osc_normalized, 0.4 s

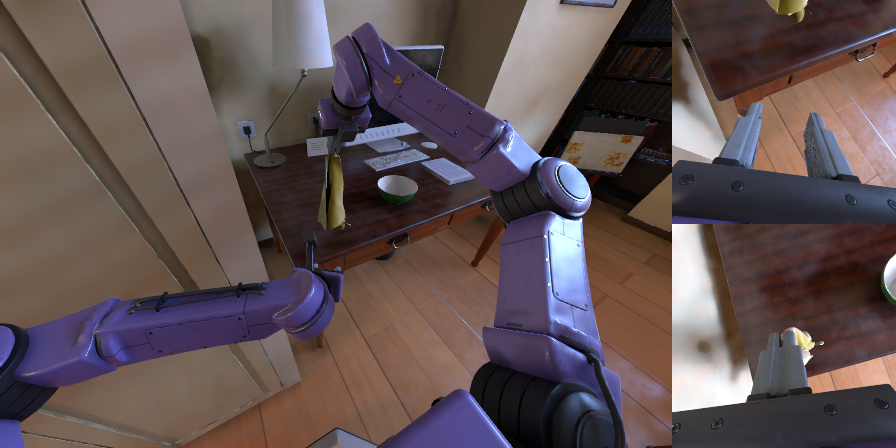R 600 -270 299, 57 -5 -82, -13 -99 -4, 2. L 430 -165 78, 62 -45 -64, -58 -81 0, 44. Camera 126 -39 504, 68 -34 -65, -45 -89 0

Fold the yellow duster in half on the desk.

[-0.017, 0.013, 0.001, 0.009, 0.046, -0.444, 1.00, 0.000, 0.000, 0.000, 0.000, 0.000, 0.000, 0.06]
